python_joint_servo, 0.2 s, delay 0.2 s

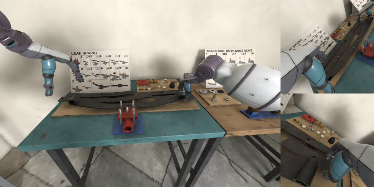R joints 107 59 -63 103 58 -74 42, 829 -320 36, 1 0 -100, 100 1 1, 39, tips 21 29 153, 29 88 155, 5 88 154. L joints 113 63 -49 116 81 -86 24, 698 276 204, 0 0 -100, -91 41 0, 119, tips 21 14 152, 30 -130 154, 6 -130 154. Torso joints 281. Base. Head -4 31. Camera 267 -6 403, 85 -6 -52, -7 -100 0
right.servo_j([1.873, 1.022, -1.098, 1.804, 1.020, -1.296, 0.728])
right.gripper.move(0.039)
right.move_thumb(0.021, 0.029, 0.153)
right.move_index(0.029, 0.088, 0.155)
right.move_middle(0.005, 0.088, 0.154)
left.servo_j([1.974, 1.098, -0.851, 2.016, 1.418, -1.497, 0.425])
left.gripper.move(0.119)
left.move_thumb(0.021, 0.014, 0.152)
left.move_index(0.030, -0.130, 0.154)
left.move_middle(0.006, -0.130, 0.154)
torso.move(0.281)
base.move(0.000, 0.000, 0.000)
head.move(-0.070, 0.542)

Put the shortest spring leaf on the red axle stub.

right.servo_j([1.881, 1.019, -1.094, 1.801, 1.031, -1.310, 0.722])
right.gripper.move(0.024)
right.move_thumb(0.025, 0.057, 0.144)
right.move_index(0.029, 0.065, 0.149)
right.move_middle(0.006, 0.078, 0.151)
left.servo_j([1.974, 1.098, -0.851, 2.017, 1.419, -1.497, 0.425])
